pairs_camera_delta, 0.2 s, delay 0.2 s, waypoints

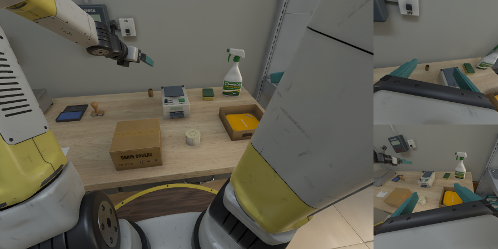R 275 -138 457, -46 -12 88, 85 -34 40, 110. L -212 -277 761, 18 -11 98, 97 17 -16, 110. Camera 514, 0 -79 -62

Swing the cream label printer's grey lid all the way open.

R: position x=+0 y=+0 z=-1 rotation rx=+0.0 ry=-0.1 rz=+0.0 | L: position x=+82 y=+30 z=+44 rotation rx=-9.6 ry=-7.9 rz=-8.0
